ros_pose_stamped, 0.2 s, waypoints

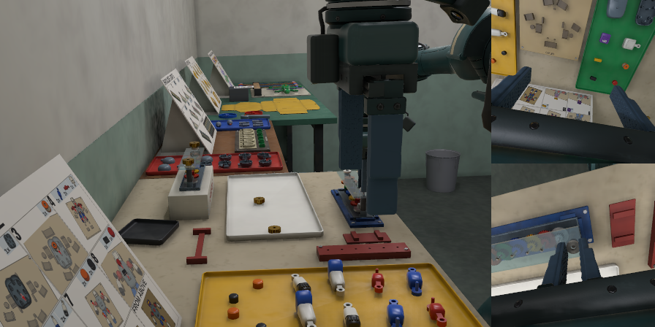R 284 -282 86, 0 0 -100, -3 100 0, 17. L 426 376 305, 0 0 -100, 0 100 0, 110. Base. Camera 514 790 429, 2 -97 -26, -100 -1 -4
right_pose: {position: {x: 0.2835, y: -0.2822, z: 0.0858}, orientation: {x: 0.015, y: -1.000, z: 0.000, w: 0.000}}
right_gripper: {position: 0.0170}
left_pose: {position: {x: 0.4257, y: 0.3755, z: 0.3052}, orientation: {x: 0.000, y: 1.000, z: 0.000, w: 0.000}}
left_gripper: {position: 0.1100}
base: {forward: 0.0000, left: 0.0000, turn_left: 0.000}

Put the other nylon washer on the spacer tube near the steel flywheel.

right_pose: {position: {x: 0.2835, y: -0.2822, z: 0.0839}, orientation: {x: 0.015, y: -1.000, z: 0.000, w: 0.000}}
right_gripper: {position: 0.0000}
base: {forward: 0.0000, left: -0.0002, turn_left: 0.000}
